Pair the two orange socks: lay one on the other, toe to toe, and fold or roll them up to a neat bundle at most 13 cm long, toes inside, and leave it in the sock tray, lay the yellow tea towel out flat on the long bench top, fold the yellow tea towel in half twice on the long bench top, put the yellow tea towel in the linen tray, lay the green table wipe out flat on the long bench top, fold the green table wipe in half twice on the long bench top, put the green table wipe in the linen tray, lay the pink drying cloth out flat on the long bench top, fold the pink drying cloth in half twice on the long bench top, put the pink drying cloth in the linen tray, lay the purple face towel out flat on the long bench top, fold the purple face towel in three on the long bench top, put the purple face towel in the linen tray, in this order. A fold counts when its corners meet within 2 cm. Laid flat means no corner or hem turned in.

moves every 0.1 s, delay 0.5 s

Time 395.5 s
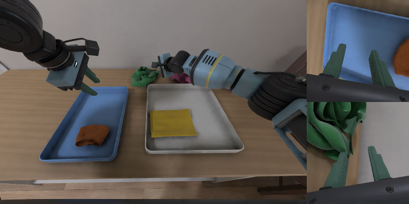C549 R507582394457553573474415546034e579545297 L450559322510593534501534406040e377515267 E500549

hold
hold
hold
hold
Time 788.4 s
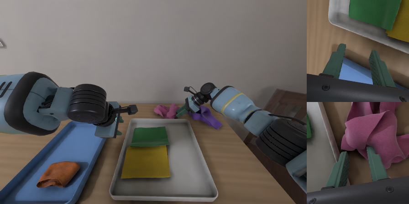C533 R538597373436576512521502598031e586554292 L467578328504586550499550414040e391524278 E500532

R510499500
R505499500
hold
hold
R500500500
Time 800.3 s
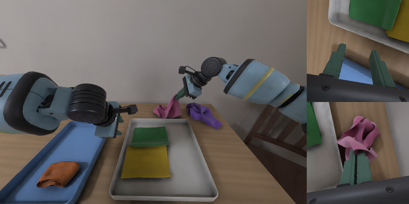C533 R532564367453580537502459591001e600535286 L467578328504586550499550414040e391524278 E500532

hold
hold
hold
hold
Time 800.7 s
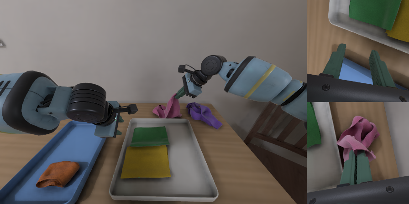C533 R532564367453580537502459591001e600534286 L467577328504586550499550414040e391524278 E500532

R497490502503501499500
R495478504505502497500
R492467506507502495500
R491462507509503494500
R491460507510504494500e487474499
R492460506510504494500 Le500496499
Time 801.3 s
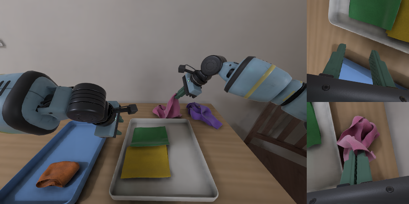C533 R532564367454580537502459591001e600533286 L467577328504586550499550414040e391524278 E500532

R492460506509503494500
R493459506509503495500
R494460506509503496500
R494458505509503496500
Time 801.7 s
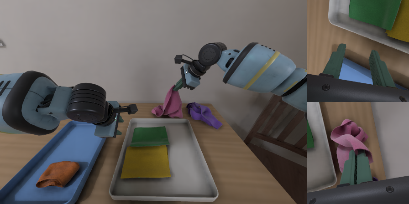C533 R528549370461579548502449586001e595524287 L467577328504586550499550414040e391524278 E500532

R494458505509503497500
R494458504509503497500
R495458504509504497500e484479494
R495459504509504497500
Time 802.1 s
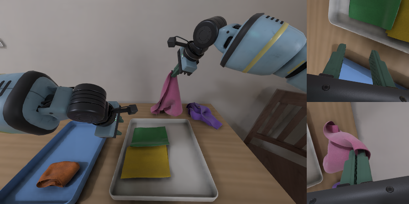C533 R525532373470574560502437578001e589515286 L467578328504586550499550414040e391523278 E500532

R495460503509503497500
R496463503508502497500
R498469503507502498500
R499478502505502499500
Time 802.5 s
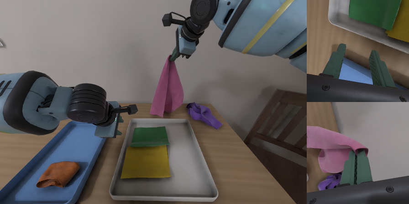C533 R523514375477567571501428569001e581506284 L467578328504586550499550414040e391523277 E500532

R499489501 L500500500
hold
hold
hold
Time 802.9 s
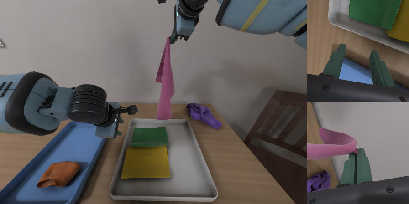C533 R521498376482559579501420560001e574501282 L467578328504586550499550414040e391523278 E500532

hold
hold
hold
hold
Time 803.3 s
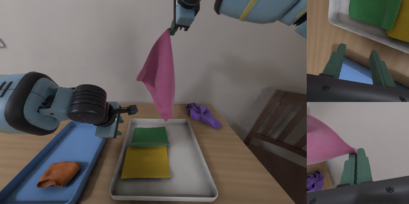C533 R521494377484556581501418557001e572500282 L467578328504586550499550414040e391523278 E500532

hold
hold
hold
hold
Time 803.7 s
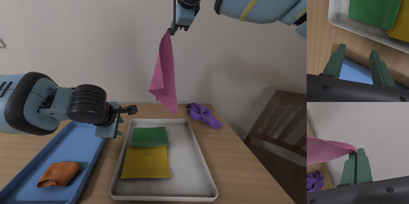C533 R521494377484556581501418557001e573500282 L467578328504586550499550414040e391523278 E500532

hold
hold
hold
hold
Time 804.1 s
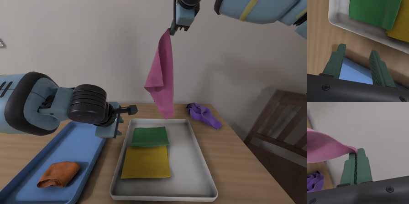C533 R521494377484556581501418557001e573500282 L467578328504586550499550414040e391523278 E500532

hold
hold
hold
hold
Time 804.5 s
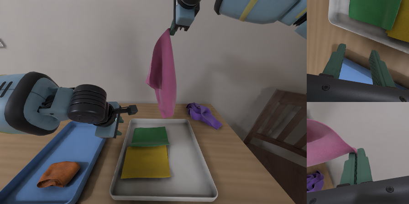C533 R521494377484556581501418557001e573500282 L467578328504586550499550414040e391523278 E500532

hold
hold
hold
hold
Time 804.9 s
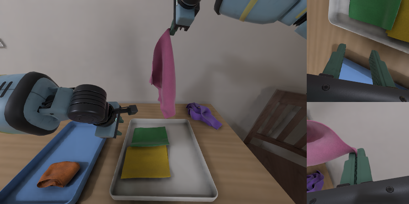C533 R521494377484556581501418557001e573500282 L467578328504586550499550414040e391523278 E500532

hold
hold
hold
hold
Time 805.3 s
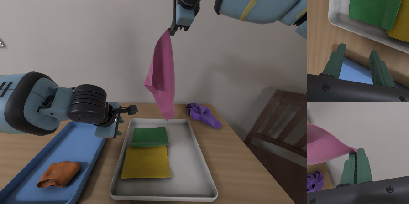C533 R521494377484556581501418557001e573500282 L467578328504586550499550414040e391523278 E500532

hold
hold
hold
hold
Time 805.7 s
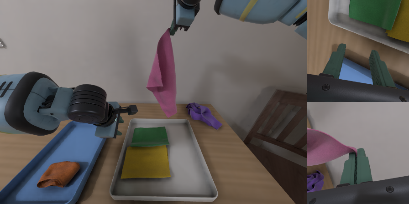C533 R521494377484556581501418557001e573500282 L467578328504586550499550414040e391523278 E500532

hold
hold
hold
hold
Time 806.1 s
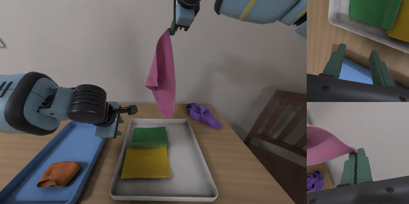C533 R521494377484556581501418557001e573500282 L467578328504586550499550414040e391523278 E500532

hold
hold
hold
hold
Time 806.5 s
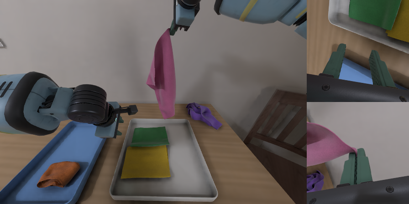C533 R521494377484556581501418557001e573500282 L467578328504586550499550414040e391523278 E500532

hold
hold
hold
hold
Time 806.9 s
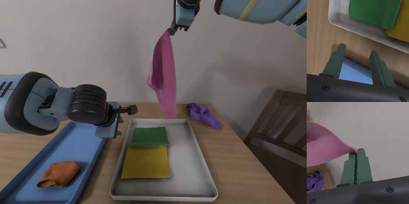C533 R521494377484556581501418557001e573500282 L467578328504586550499550414040e391523278 E500532

hold
hold
hold
hold
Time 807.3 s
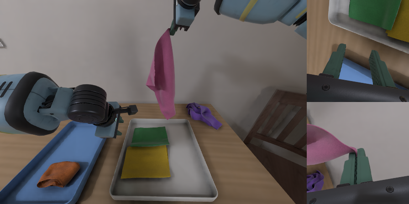C533 R521494377484556581501418557001e573500282 L467578328504586550499550414040e391523278 E500532

hold
hold
hold
hold
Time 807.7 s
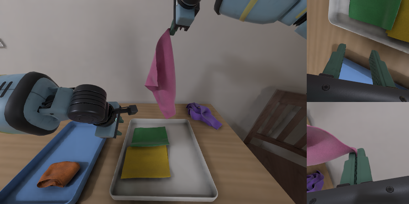C533 R521494377484556581501418557001e573500282 L467578328504586550499550414040e391523278 E500532

hold
hold
hold
hold
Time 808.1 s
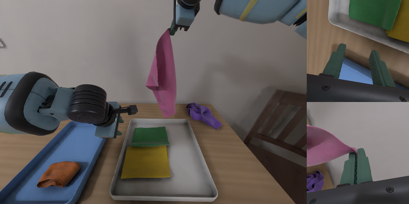C533 R521494377484556581501418557001e573500282 L467578328504586550499550414040e391523278 E500532

hold
hold
hold
hold
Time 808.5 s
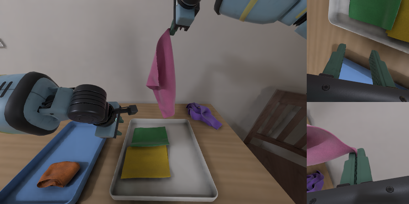C533 R521494377484556581501418557001e573500282 L467578328504586550499550414040e391523278 E500532

hold
hold
hold
hold
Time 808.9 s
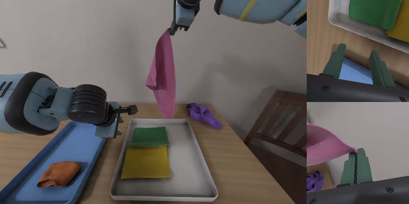C533 R521494377484556581501418557001e573500282 L467578328504586550499550414040e391523278 E500532

B500502500
B500504500
B500506500
B500509500
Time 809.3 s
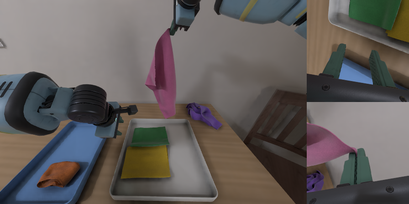C533 R521494377484556581501418557001e573500282 L467578328504586550499550414040e391523278 E500532

B500511500
B499512499
B499514499
B500516500
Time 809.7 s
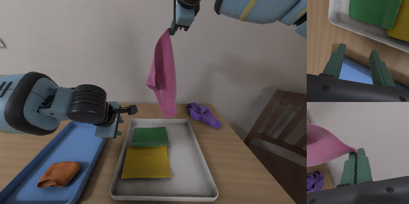C533 R521494377484556581501418557001e572500282 L467578328504586550499550414040e390523278 E500532

B500518500
B500520499
B499522499
B499524500
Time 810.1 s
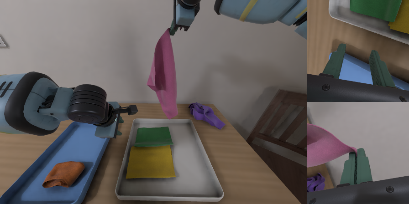C533 R521494377484556581501418557001e572500282 L467578328504586550499550414040e390523278 E500532

B499526500
B500527499
B500529499
B499530499
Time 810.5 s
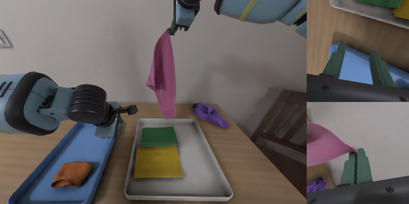C533 R521494377484556581501418557001e571500282 L467578328504586550499550414040e390523277 E500532

B499531499
B499533499
B499534499
B499535499
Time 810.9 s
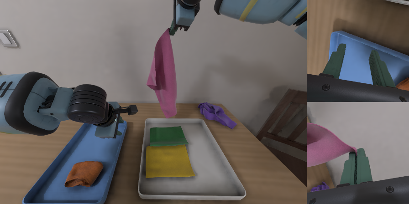C533 R521494377484556581501418557001e571500282 L467578328504586550499550414040e389523278 E500532

B499536500
B499537499
B499538499
B499539499
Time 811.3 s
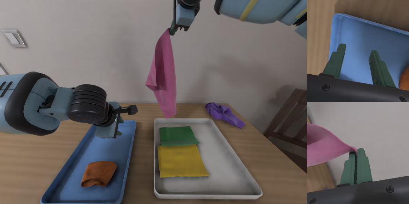C533 R521494377484556581501418557001e573500282 L467578328504586550499550414040e391523278 E500532

B499539499
B499540499
B499540499
B499541499
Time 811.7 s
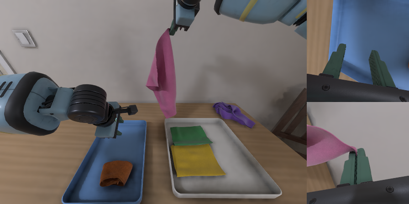C533 R521494377484556581501418557001e573500282 L467578328504586550499550414040e391523278 E500532

B499541499
B499541499
B499541499
B499540499
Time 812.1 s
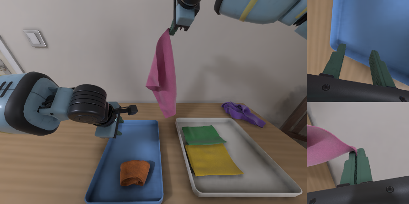C533 R521494377484556581501418557001e570500282 L467578328504586550499550414040e389523278 E500532

B499540499
B499540499
B499540499
B499539499
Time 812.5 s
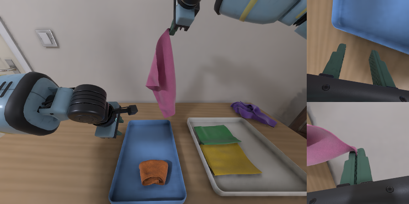C533 R521494377484556581501418557001e573500282 L467578328504586550499550414040e391523278 E500532

B499538499
B499538499
B500537499
B500536499
